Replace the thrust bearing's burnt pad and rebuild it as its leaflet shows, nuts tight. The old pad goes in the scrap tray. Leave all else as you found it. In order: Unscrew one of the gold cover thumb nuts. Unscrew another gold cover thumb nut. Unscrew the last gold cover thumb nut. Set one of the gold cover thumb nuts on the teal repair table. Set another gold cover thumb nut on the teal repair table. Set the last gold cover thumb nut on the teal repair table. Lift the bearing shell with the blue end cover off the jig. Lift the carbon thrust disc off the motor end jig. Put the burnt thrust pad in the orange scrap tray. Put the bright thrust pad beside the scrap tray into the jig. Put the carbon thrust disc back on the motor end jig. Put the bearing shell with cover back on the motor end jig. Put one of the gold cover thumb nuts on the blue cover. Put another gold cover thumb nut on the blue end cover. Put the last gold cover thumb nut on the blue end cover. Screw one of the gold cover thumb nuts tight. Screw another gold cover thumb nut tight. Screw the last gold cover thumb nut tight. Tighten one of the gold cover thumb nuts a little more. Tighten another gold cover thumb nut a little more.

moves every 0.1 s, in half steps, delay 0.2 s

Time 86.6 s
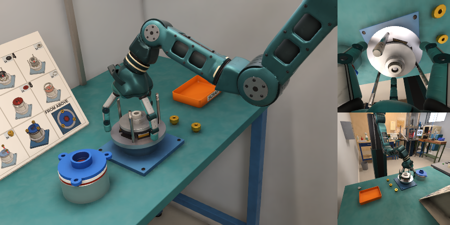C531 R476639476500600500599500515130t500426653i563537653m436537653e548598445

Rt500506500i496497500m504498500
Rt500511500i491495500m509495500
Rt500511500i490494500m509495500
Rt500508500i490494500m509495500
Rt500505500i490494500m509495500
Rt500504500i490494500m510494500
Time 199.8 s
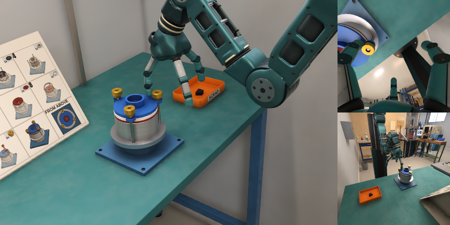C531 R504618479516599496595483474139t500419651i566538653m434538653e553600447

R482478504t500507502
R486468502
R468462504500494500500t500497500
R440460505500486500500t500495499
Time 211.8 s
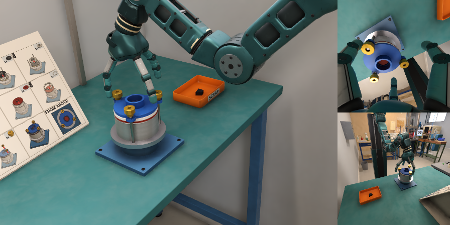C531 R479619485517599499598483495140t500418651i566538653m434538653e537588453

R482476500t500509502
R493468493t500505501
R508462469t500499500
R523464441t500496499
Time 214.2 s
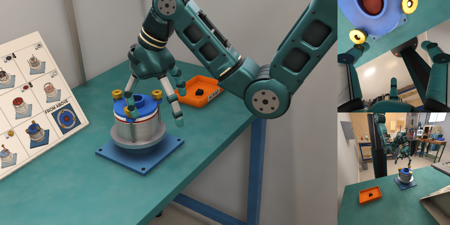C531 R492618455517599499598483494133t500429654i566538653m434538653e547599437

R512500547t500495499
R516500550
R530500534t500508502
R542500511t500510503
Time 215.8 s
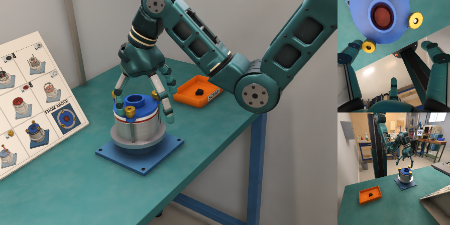C531 R490618462517599499598483495141t500417650i566538653m434538653e546598441

R532502484t500508502
R514502464t500508503
R498502450t500506502
R487502441
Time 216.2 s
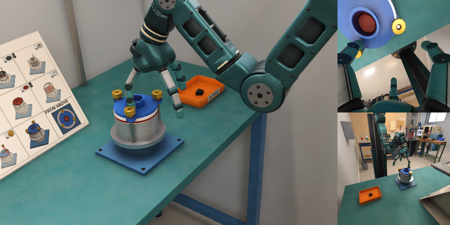C531 R496618464516599500598484491135t500425653i566538653m434538653e550600440

R469504460t500495499
R458502487t500491498
R470502518t500489498
R493502537t500489498
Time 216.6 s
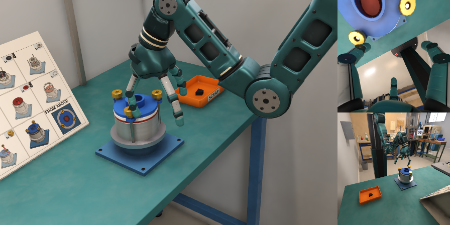C531 R493618456517599499598483493130t500433654i566538653m434538653e548599437

R504500534t500492498
R508500519
Rt500504501
Rt500507502
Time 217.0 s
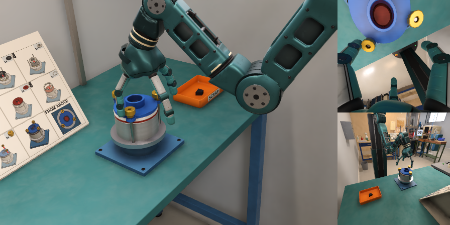C531 R490618460517599499598483495142t500416650i566538653m434538653e546598440

Rt500509503
R505500505t500510503
R511500521t500511503
R518500534t500512503
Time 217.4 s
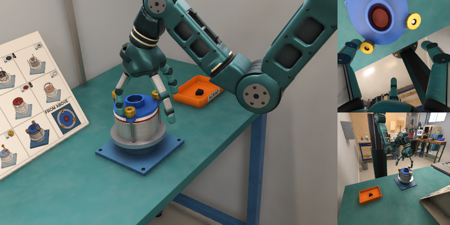C531 R490618460517599499598483495141t500416650i566538653m434538653e546598440

R531502526t500513503
R541502505t500513503
R530500478t500509502
R507498463t500502501
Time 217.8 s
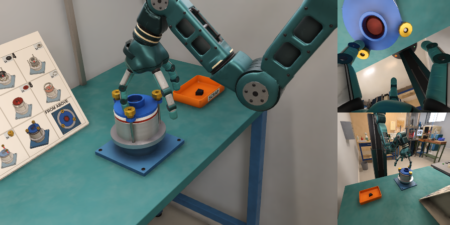C531 R495618465517599499598483494134t500427653i566538653m434538653e549599441

R491500457t500495499
R481502458t500491498
R469500474t500488497
R459500495t500487497
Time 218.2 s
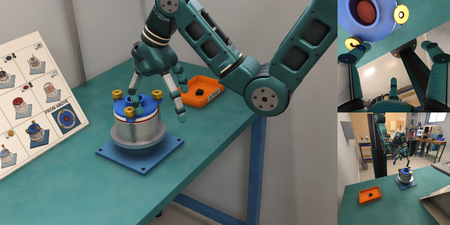C531 R496618458517599499598483493130t500433655i566538653m434538653e550600438

R470500520t500487497
R491500539t500489497
R508500549
R518500548
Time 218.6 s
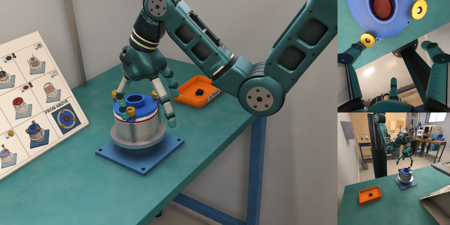C531 R490618458517598499598483495139t500419651i566538653m434538653e546598439

R530500527t500504501
R536500502t500506502
R522502479t500506502
R505502461t500508503
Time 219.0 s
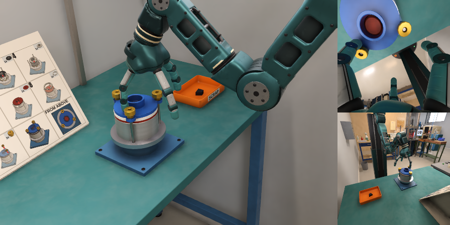C531 R494618465517599499598483494142t500416650i566538653m434538653e549599441

R493502446t500507502
R486502433t500505501
R464502436
R444498469t500491499
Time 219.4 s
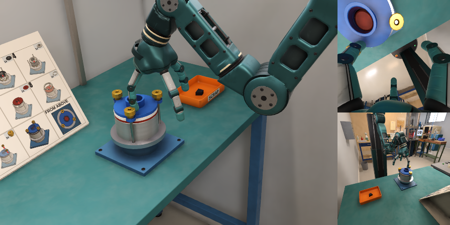C531 R496618459516599499598484489130t500433654i566538653m434538653e550600437

R458498517t500490498
R493498553t500496499
R513498569
R519498558
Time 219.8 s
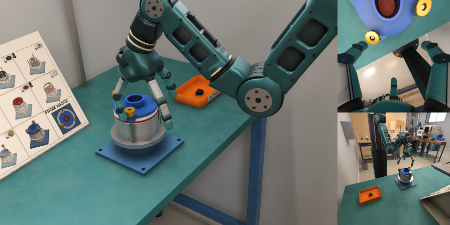C531 R488618457517598500598483494136t500424653i566538653m434538653e545598439

R539500525
R556502493
R534504470
R501504460
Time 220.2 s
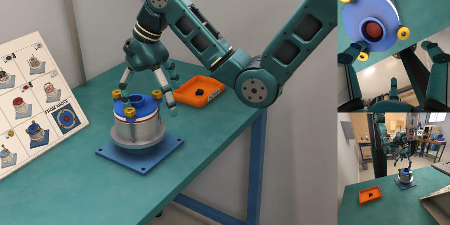C531 R496618466517599499598483494137t500423652i566538653m434538653e550599442

R482504452
R475504447
R457504459t500491498
R444500487t500490498
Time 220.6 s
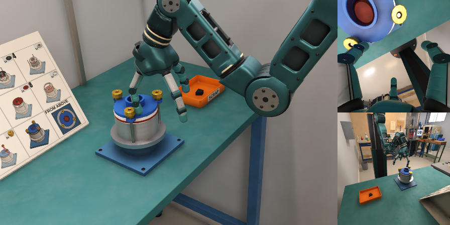C531 R496618457517599499598483493132t500430654i566538653m434538653e550601437

R465498523t500496499
R496498549t500501500
R513498559
R519498554
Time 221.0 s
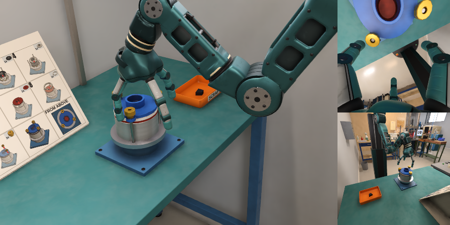C531 R488618458517598499598483494138t500421652i566538653m434538653e546598439

R538498530t500505502
R552498500
R535498473t500501500
R503498457
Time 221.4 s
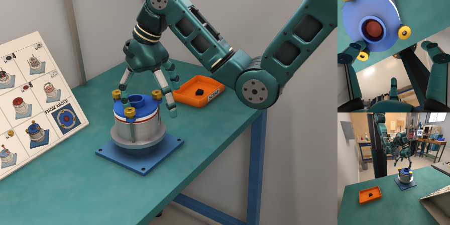C531 R495618466517599499598483494136t500423653i566538653m434538653e549599442

R484500450t500499500
R477502448t500495499
R457504463t500491498
R444502489t500491498
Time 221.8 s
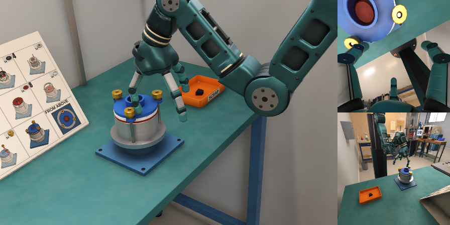C531 R497618458517599499598483493132t500431654i566538653m434538653e550600437

R465498525
R496498551t500501500
R514498561
R517498554
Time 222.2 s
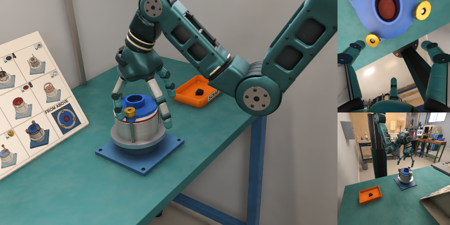C531 R489618460517598499598483494138t500421652i566538653m434538653e545598440

R540498527t500504501
R556500497
R538502469
R504502453
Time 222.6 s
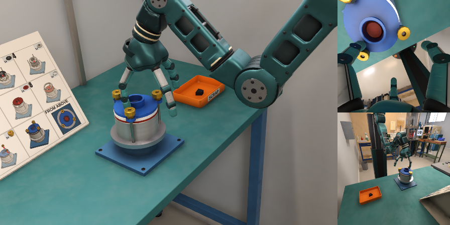C531 R496618466517599499598483494136t500424652i566538653m434538653e550599442

R487502447
R482504450t500497500
R461504465t500494499
R444502491t500496499
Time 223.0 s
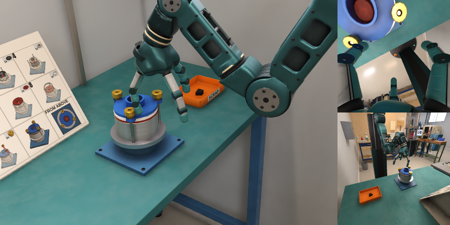C531 R497618458517599499598483494134t500428653i566538653m434538653e551601437

R451500524t500499500
R469500546
R487500538t500501500
hold
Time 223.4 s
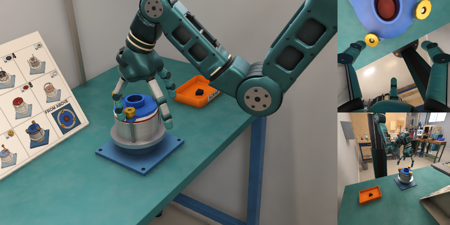C531 R488618458517598499598483494137t500423653i566538653m434538653e544597439

hold
hold
hold
hold
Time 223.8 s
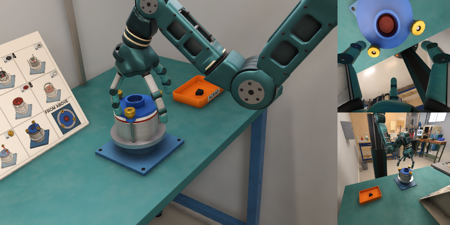C531 R487618461517599499598483494136t500424652i566538653m434538653e544597440

R492482503t500505500i496498500m504498500
R484468502t500511500i491495500m508495500
R482474500498490502500t500511500i491495500m509495500
R484492500497480504500t500508500i491495500m509495500
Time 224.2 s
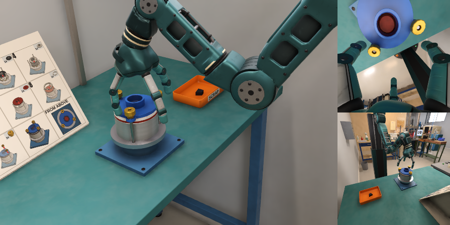C531 R485615462517599499598483494127t500429653i562536653m437536653e541595441

R486500502497472506500t500505500i491495500m509495500
R486502502495468507500t500504500i490495500m509495500
R488504499495466507500t500505500i490494500m509495500
R486504500495462509500t500507500i490494500m509495500
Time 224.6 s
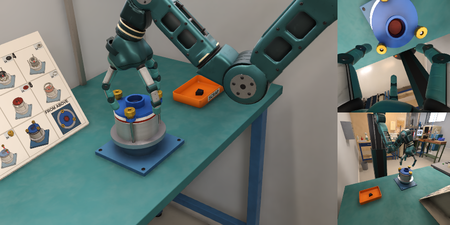C531 R482614462514599500599486509107t500437653i553530653m447531653e540594443

R486502502495460509500t500508500i490494500m510494500
R486502502497460508500t500508500i490494500m510494500
R486502502497460508500t500508500i490494500m510494500
R486504502497462508500t500509500i489494500m511494500
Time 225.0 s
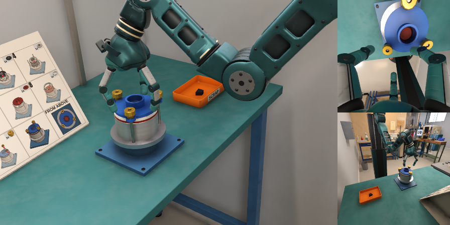C531 R479615462509600499593492536084t500445653i541524653m458524653e540593445

R486504504499464508500t500512500i489494500m511494500
R486504502499468508500t500512500i489494500m511493500
R488502499499472506500t500512500i495497500m506497500
R490502499499478504500t500512500i496498500m505497500
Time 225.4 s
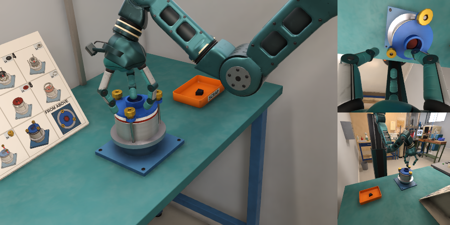C531 R476616462503600500580498560056t500458653i528516653m470517653e539591447

R494502499500488502500t500501500i497498499m503498499
R498500500500496502500t500503498i492495497m508495497
Rt500504500i499499500m501499500
Rt500504499i498499499m503498499
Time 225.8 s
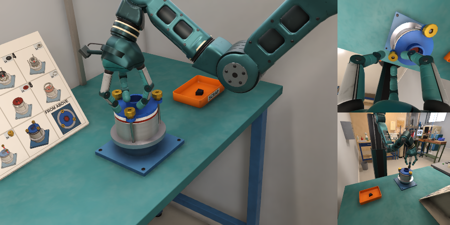C531 R474616462500600500572500570040t500467653i523513652m477513653e538591448

Rt500505499i496498498m505497498
Rt500502501i502501501m498501501
Rt500501500i500500501m499500500
R500502498t500503499i497498499m503498499
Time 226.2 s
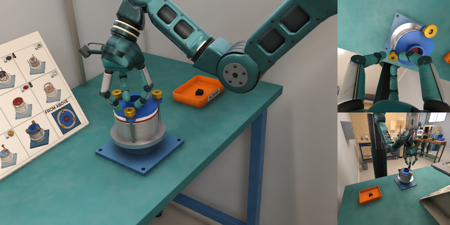C531 R474616462499600500572501570029t500473651i518511651m482510651e538591448

R500514498t500501501i503502501m497502501
R500534496t500500501
R500538498
Ri502501500
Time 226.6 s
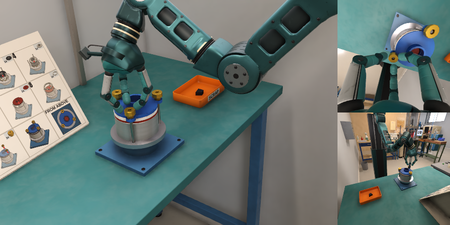C531 R474621462500600500572500570034t500474652i522513652m478512652e539592447

R500506500
R500502500
hold
Rt500506500i496498501m505497500
Rt500511500i491495501m510494500
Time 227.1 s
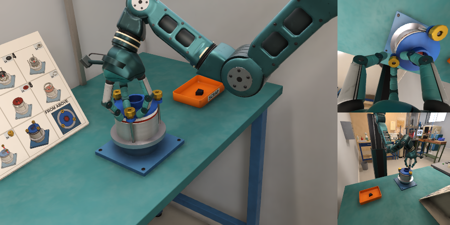C531 R474622462499600500572500570035t500474652i522513652m477513653e540592447

Rt500512500i490494500m511494500
Rt500501499i497498498m503498498
Rt500508494i487493491m515491490
Rt500518488i477487483m526485481
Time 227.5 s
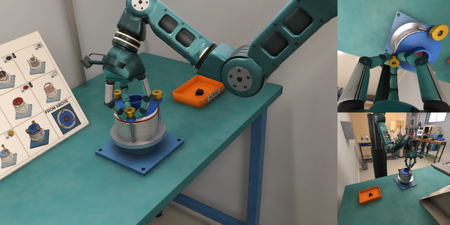C531 R474622462500600500572500570023t500481653i517510653m482510654e540592447

R498498500500522500500t500516491i480489487m522487485
R498498502500560500500t500516491i480488487m523487485
R500498502500590500500t500516491i479488486m524486484
R500498500500602500500t500511495i486492492m518489489
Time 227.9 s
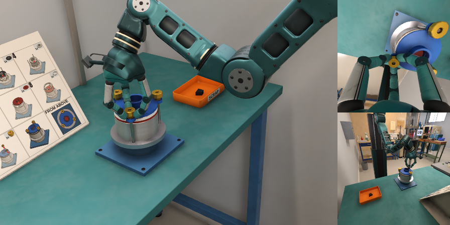C531 R474622462500600500588500548014t500485649i512507649m486508650e541594445

R498500500500582502500t500514493i482490489m521488487
R498500500502540502500
R498500500502512500500t500517491i478488485m524486484
Rt500520489i476486482m527485481
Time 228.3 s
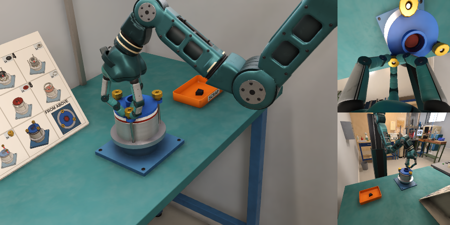C531 R474622462499600500600501505015t500484650i513507650m485508651e545597441

R498502498t500521487i474485480m528484479
hold
R498502498500498500500t500511494i486492491m516491491
Rt500501500i499500500m501500500
R498500498500496500500t500499500i499500500m499500500
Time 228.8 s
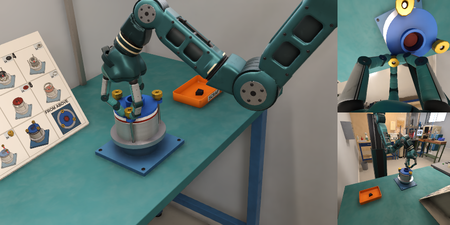C531 R474622462500600500600500504017t500484650i514508650m485509651e545597440

Rt500499500i500500499
R500490498500496500500t500499499i500500499m500500499
R502468498t500499499i500500499m500500499
R498452512500484500500t500498499i501500499m498501499
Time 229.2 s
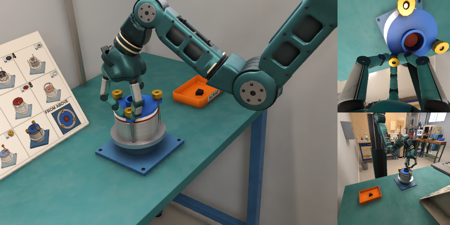C531 R474622462500600500600500506023t500481651i517510651m482511652e544597440

R489452538500462498500
R479466557500440498500t500496501i503502501m497502501
R474480566498430500500t500496502i504502502
R472494568498428500500i504502502m498501501
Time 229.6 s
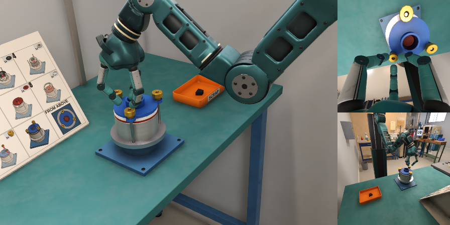C531 R473613466500600501597500524026t500479650i518510650m480511651e538591448

R470500566500428500500t500498501
R473510558500434500500
R476522547500444502500t500499500
R484540532500462500500
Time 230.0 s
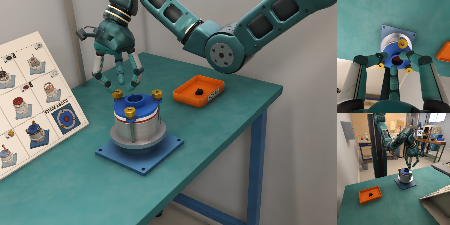C531 R467612480500600500573500569033t500475652i522512652m478512652e530578460

R492552515500482500500
R499546504
R500524500
hold
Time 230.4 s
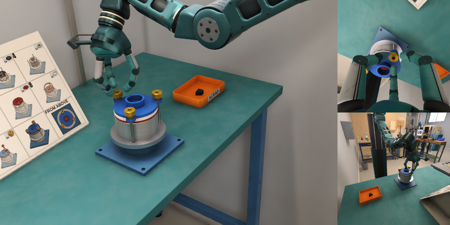C531 R464620486501600499555500583034t500474652i522513652m478513652e527573463

hold
hold
Rt500505500i496498500m504498500
Rt500510500i491495500m509495500
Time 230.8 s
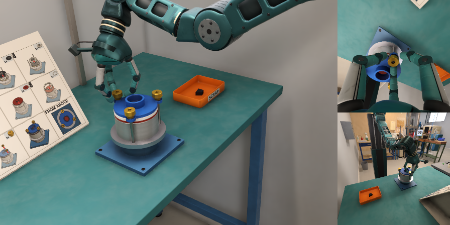C531 R464622486500600500556500583034t500474652i522513652m478513652e527573463

Rt500511500i490494500m509495500
Rt500503500i498499500m502499500
Rt500508495i490494493m511494493
Rt500517489i478488484m522487484
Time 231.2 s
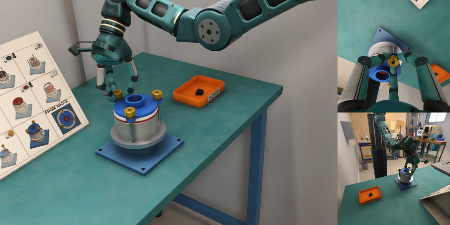C531 R464622485500600500556500583023t500480653i517510653m483510653e527573463

Ri479488486m521488486
hold
R500498500500522502500t500519490i478487485m522487485
R500498500500564500500t500521489i475486483m525485483
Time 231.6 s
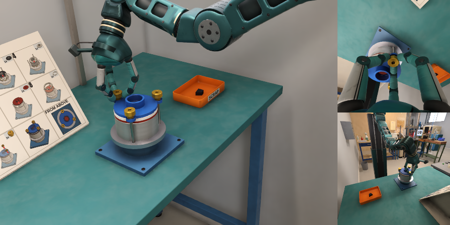C531 R464622486500600500555500583020t500481651i516509651m484509651e528573463

R500498500502596500500t500520490i477486484m524486484
R500498500502606500500t500516492i481489488m519489488
R500498500500606502500t500514493m518490489
R500500500500608500500t500515493i483490490m518489489
